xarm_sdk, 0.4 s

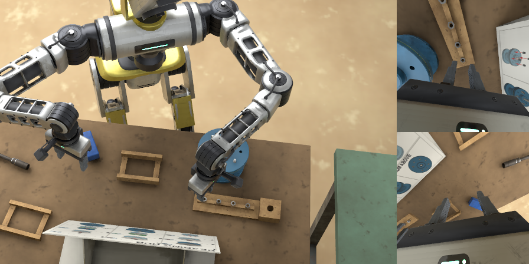R 362 -294 961, 0 0 -100, -72 -70 0, 65. L 505 44 869, 0 -1 -100, 58 -81 0, 28. Base. Camera 1249 -288 2466, -50 20 -84, 28 96 6
right.set_servo_cartesian([361.9, -293.8, 961.3, 179.8, 0.1, -45.7])
right.set_gripper_position(501)
left.set_servo_cartesian([504.7, 43.8, 869.3, 179.8, 0.2, 35.6])
left.set_gripper_position(217)
base.move(0.0, 0.0, 0.0)

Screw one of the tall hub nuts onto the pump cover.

right.set_servo_cartesian([362.0, -294.0, 961.1, 179.8, 0.1, -45.7])
left.set_servo_cartesian([505.9, 43.8, 866.3, 179.8, 0.2, 35.6])
base.move(-0.2, 0.0, 0.0)
